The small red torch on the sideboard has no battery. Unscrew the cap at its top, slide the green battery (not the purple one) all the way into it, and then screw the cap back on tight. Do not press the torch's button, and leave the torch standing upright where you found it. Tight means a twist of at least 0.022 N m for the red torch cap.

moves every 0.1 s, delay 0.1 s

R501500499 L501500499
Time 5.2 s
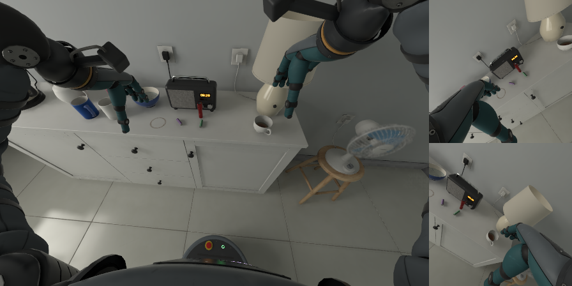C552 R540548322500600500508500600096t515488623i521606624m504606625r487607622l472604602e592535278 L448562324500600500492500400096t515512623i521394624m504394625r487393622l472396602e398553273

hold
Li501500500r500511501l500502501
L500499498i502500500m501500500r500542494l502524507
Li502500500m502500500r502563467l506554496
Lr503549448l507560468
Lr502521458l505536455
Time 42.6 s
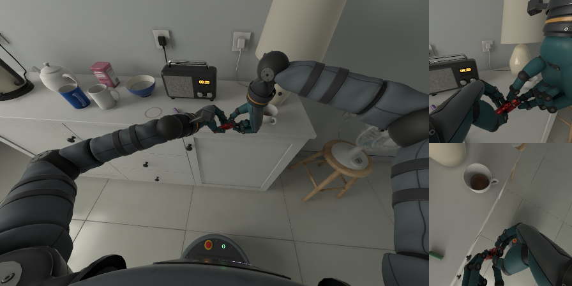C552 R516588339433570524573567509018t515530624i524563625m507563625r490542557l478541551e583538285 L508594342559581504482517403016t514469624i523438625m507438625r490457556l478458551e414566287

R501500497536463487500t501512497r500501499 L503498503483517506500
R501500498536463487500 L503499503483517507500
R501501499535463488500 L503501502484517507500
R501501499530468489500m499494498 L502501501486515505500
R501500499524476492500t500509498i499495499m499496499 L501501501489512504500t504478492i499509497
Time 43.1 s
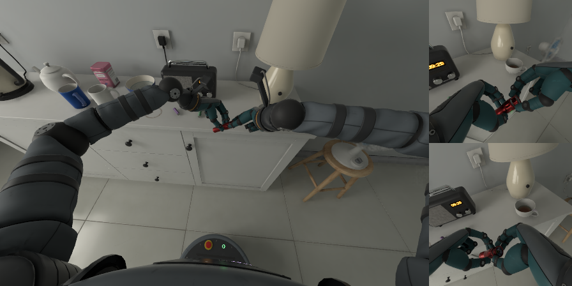C552 R517588338433570523549519585018t515530624i524563625m506563625r490543556l478541551e596542275 L508594343544581462453485413016t514469624i523438625m507438624r490457556l478458551e424558296

R501500500515485495500t500503500i500498500m500499500 L500500500494508502500
R501500500507493498500t500499500i500501500m501501500 L500500499497503501500
R500500499i500501500m501501500 L500500498
R499500499498503501500t500499500i500502500m500502500 L500500498501499500500
R499500498489512504500t500498500i500503500m500503500 L499499497506495499500
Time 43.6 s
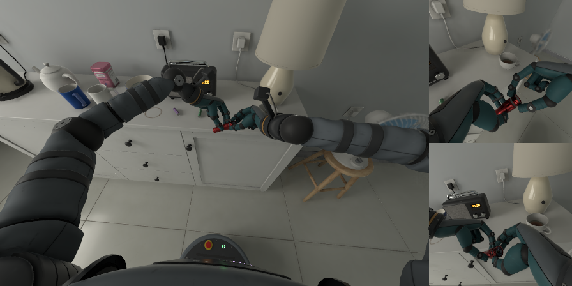C552 R517588338433570523537505593022t515528624i524565625m507565625r490543556l478541551e598544272 L508594343540580454448479417016t515469624i523438625m507438625r490457556l478458551e428558298

R498499498479522507500t500494500i500506500m500506500r500499501l500499501e483487517 L498498495510490497500
R498498499471530510500t500494500r500497503l501498503 L497498494513486495500
R498498499466536512500i500504500m500504500r500498506l501498505 L498498494516483494500
R499499499464538513500 L498499494517483494500
R499499499463538513500r500500503 L499499494516483494500
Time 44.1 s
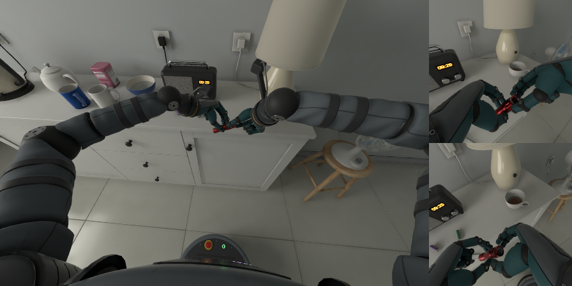C552 R517588339433570524572555541034t515522625i524572625m507572625r490540561l479539556e588538282 L508594342554583489471506404016t515469624i523438625m507438625r490457556l478458551e416559291

R500499500463537513500r500500502l500500502 L499500495516483494500
R500500500463537513500r500500502 L499500495517483494500
R500500499463538513500r500500502l500500502 L499501495518482494500
R501500499464538513500r500500502 L500501495518482494500
R501500500464538513500r500500502l500500502 L501501495517483494500
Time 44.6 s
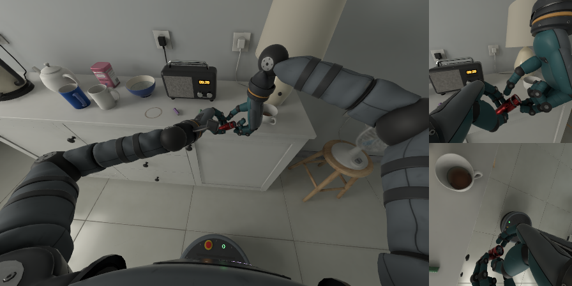C552 R517588339433570524550567445035t515522625i524572625m507572625r490540564l478539558e576540289 L508594341560573533505537407016t515469624i523438625m507438625r490457556l478458551e415576284

R501501499464538513500 L502502495517483494500e519535492
R501501499464537513500 L502503495518482494500e523534492
R502500499464537513500 L502503495518482494500e527532491
R501500499464538513500 L502502495517482494500e529529491
R501500498464539513500 L503503495517483494500e531526492
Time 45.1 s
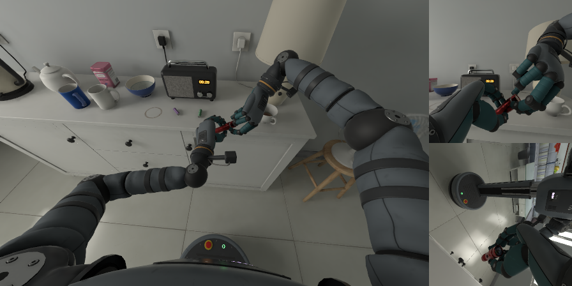C552 R517588339433570523479512403035t515522625i524572625m507572625r490540566l478539560e572549291 L508595340549550572539561431016t515469624i523438625m507438625r490457556l478458551e428593279

R501500498464538513500 L503503496518483494500e533522493
R501500498465537513500t500502500i500498500m500498500 L503502497517483495500
R500500498470532511500t500505499m499498499e526514484 L502502498514485496500
R499500498477524508500t500501500m500498500 L501502499511489496500
R499500499488513504500 L500501499507494498500
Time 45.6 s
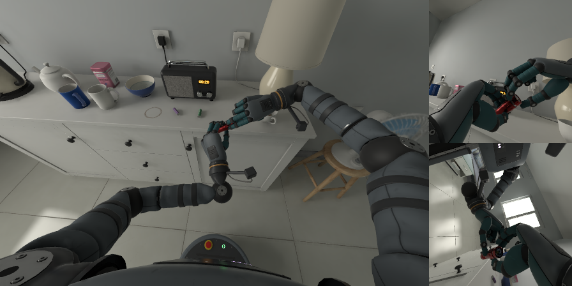C552 R517588339433570523431453445030t515525624i524570625m506570625r490540566l478539560e585558283 L508595340529523593560571464016t515469624i523438625m507438625r490457556l478458551e443602276

R499500499496504502500
hold
R498500498501500500500
R499499498
hold
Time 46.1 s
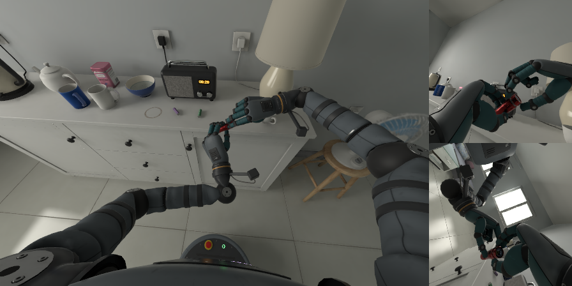C552 R517588339433570524430450449031t515524624i524570625m507570625r490540566l478539560e586559282 L508596340527520594561572467016t515469624i523438625m507438625r490457556l478458551e445602276

Rt500503500i500497500m500497500
R499499499501499500500t500505500i500495500m500495500 L498499500501503498500
R498499499502498500500t500505500i500495500m500495500 L498500501502505497500
R498499499503498500500t500505500i500495500m500495500 L498500500501504499500
R499500499503498499500t500505500i500495500m500495500 L499499500500502500500
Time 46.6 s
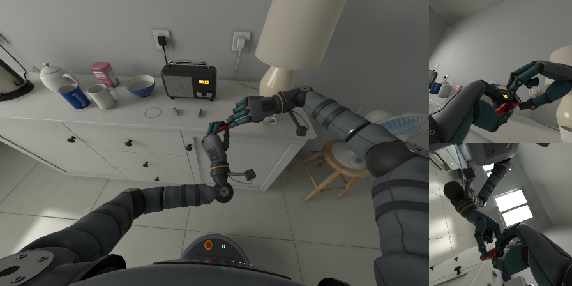C552 R517588339432569524431451446021t515528625i524564625m507565626r490540566l478539560e585559283 L508596340532519593561571465016t515469624i523438625m507438625r490457556l478458551e442602276

R500500498502498499500t500504499i500499500m499498499 L499499499499501500500
R499500498503497499500t501509497i499498499m499497498r500500498l501500498 L499499499499501500500
R499499499508492497500t501513496i499496498m499495497r500500497 L499498499497504501500
R499499499515485494500i499495498m500494497r500500497l501501497 L498497499493507503500
R499499499525475491500i499493498m500492497r500500497 L497497500488511504500
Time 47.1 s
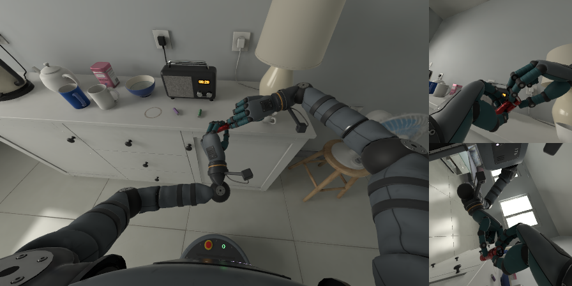C552 R517588339432569524438463431018t516531624i524563625m506564625r490540563l479539557e582557286 L508595340537525589557570457016t515469624i523438625m507438625r490457556l478458551e438601276

R499499499533466488500t500511497m500493498r500500497l501500498 L497496501485515506500
R499498498536463486500r500500497l500500498 L496495502483517506500e468477509
R499499498537463486500 L497495502483517506500e469473511
R499499498537462487500r500501497l500500498 L498496502483517507500e472470511
R499499498536462486500 L498496502483517507500e475468511
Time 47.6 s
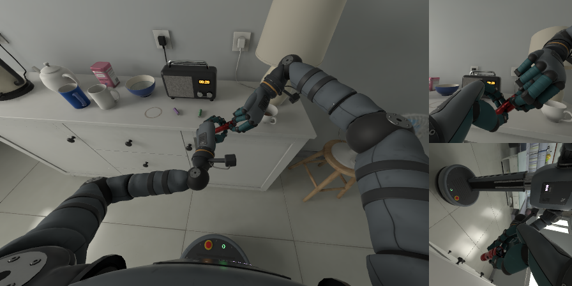C552 R517588339432569524498531405018t516530624i523563625m506563625r490540559l479540554e572546291 L508595341556555562530556423016t515469624i523438625m507438625r490457556l478458551e422588280

R499499498537462486500t499512497r500501498l500501498 L498496503483517507500e478465511
R500499498537462487500 L499496504483517507500e482463511
R500499497536463487500r499501498l500501498 L500496504483517507500e487462511
R500499497536463487500 L500497504483517507500e490462511
R499499497536463487500 L500497504483516506500e497461513
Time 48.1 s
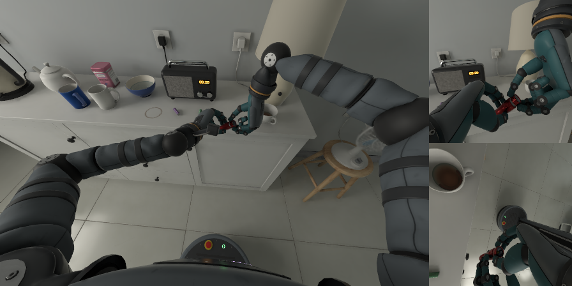C552 R517587339432569524562572469018t515530624i523562625m506563625r490542556l478541551e579538287 L508594342561576521496530405016t515469624i523438625m507438625r490457556l478458551e413569286

R500500497535464487500 L501498504483516506500t504479493i499511496e502464513
R500500497534465488500 L501498504484515506500e508470513
R500500497533466488500 L502499503484515507500e515483514
R501500498534465488500 L503500502484516507500
R501501499536464488500 L503501502483517506500i498509497
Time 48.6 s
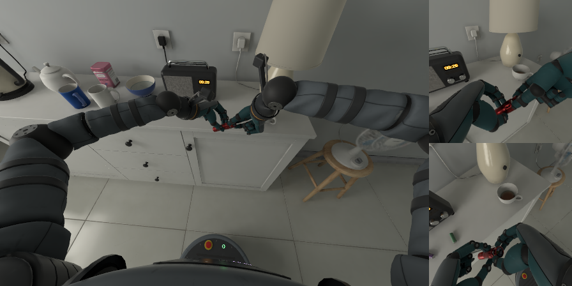C552 R517587339432570524567545559018t515530624i523562625m506563625r490542556l478541551e591538279 L508594343551583479465498406016t514469624i524439624m507438625r490457556l478458551e418555293

R501501499532468489500 L502501502485515506500
R502500499526474491500 L502502501488513505500
R503499499516484494500 L501502500493508503500
R504498499506494498500
R502497499
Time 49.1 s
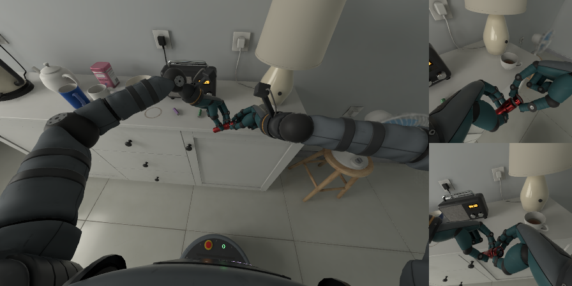C552 R518587338432570524539506592018t515530624i523562625m506563625r490542556l478541551e599544271 L508595343539580455449478417016t515469624i524438625m507438624r490457556l478458551e427555298

hold
R500499499
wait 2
R500500499
hold
R501500499
hold
R500500499
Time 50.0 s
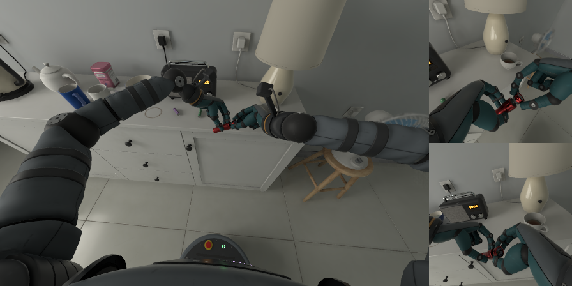C552 R518586338432569524539506592018t515530624i523562625m506563625r490542556l478541551e599544271 L508595343539580455449478416016t515469624i524438625m507438624r490457556l478458551e427555298

hold
hold
R505494497
R511488495 L499499499
R513486494 L497499501502497498500
R511487494 L494499506505492496500
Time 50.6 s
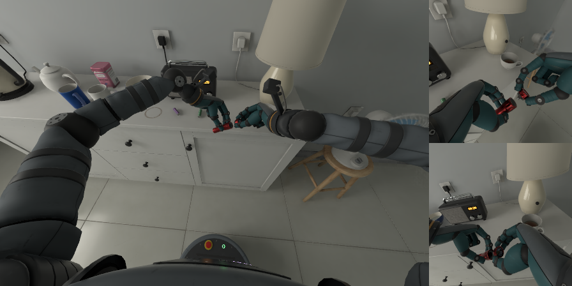C552 R522583337432569524539506592018t515530624i523562625m506563625r490542556l478541551e602542267 L508595344541580457451480415016t515469624i524438625m507438624r490457556l478458551e426555298

R506492496 L489500513510486494500
L485501517514480491500
L484502518514479490500
L485501517513480490500
L487501516513481489500
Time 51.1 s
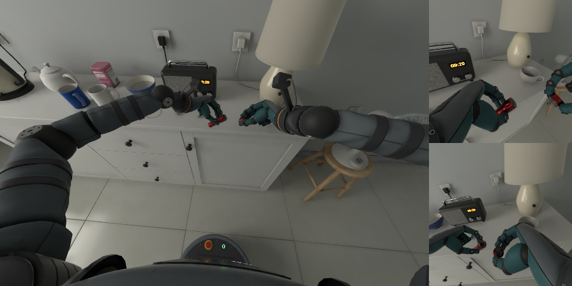C552 R524581336432569524539506592018t515530624i523562625m506563625r490542556l478541551e603541265 L501595354562578493481506402016t515469624i524438625m507438624r490457556l478458551e415558290

L488501516513481488500
L488501516512481488500e499542485
R500499499e499497501 L486501519512479487500
Re499496501 L484502524512476485500
L483501528511474482500
